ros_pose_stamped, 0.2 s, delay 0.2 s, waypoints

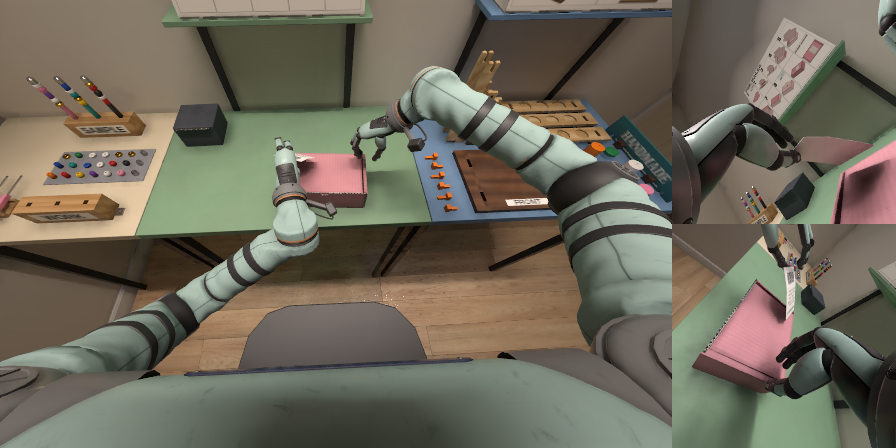R 536 -104 117, 2 -1 -100, 36 93 -1, 26, tips 12 20 105, 18 59 105, 3 59 105. L 500 90 164, 82 20 -53, -52 -11 -85, 14, tips 13 -26 105, 17 -52 105, 4 -52 105. Base. Camera 128 -4 546, 45 -2 -89, -4 -100 0
right_pose: {position: {x: 0.5356, y: -0.1036, z: 0.1166}, orientation: {x: 0.180, y: 0.984, z: -0.005, w: 0.009}}
right_gripper: {position: 0.0259}
right_thumb: {thumb_x: 0.0123, thumb_y: 0.0202, thumb_z: 0.1047}
right_index: {index_x: 0.0179, index_y: 0.0586, index_z: 0.1051}
right_middle: {middle_x: 0.0035, middle_y: 0.0589, middle_z: 0.1054}
left_pose: {position: {x: 0.5002, y: 0.0897, z: 0.1637}, orientation: {x: -0.684, y: 0.547, z: -0.297, w: 0.381}}
left_gripper: {position: 0.0140}
left_thumb: {thumb_x: 0.0125, thumb_y: -0.0256, thumb_z: 0.1051}
left_index: {index_x: 0.0173, index_y: -0.0523, index_z: 0.1049}
left_middle: {middle_x: 0.0039, middle_y: -0.0522, middle_z: 0.1053}
base: {forward: 0.0000, left: 0.0000, turn_left: 0.000}

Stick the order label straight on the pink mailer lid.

right_pose: {position: {x: 0.5392, y: -0.1077, z: 0.1172}, orientation: {x: 0.184, y: 0.983, z: -0.004, w: 0.009}}
right_gripper: {position: 0.0263}
right_thumb: {thumb_x: 0.0123, thumb_y: 0.0198, thumb_z: 0.1047}
right_index: {index_x: 0.0180, index_y: 0.0589, index_z: 0.1051}
right_middle: {middle_x: 0.0035, middle_y: 0.0591, middle_z: 0.1055}
left_pose: {position: {x: 0.5100, y: 0.0370, z: 0.1620}, orientation: {x: -0.683, y: 0.548, z: -0.298, w: 0.380}}
left_gripper: {position: 0.0127}
left_thumb: {thumb_x: 0.0126, thumb_y: -0.0257, thumb_z: 0.1041}
left_index: {index_x: 0.0173, index_y: -0.0514, index_z: 0.1049}
base: {forward: -0.0002, left: -0.0001, turn_left: 0.000}
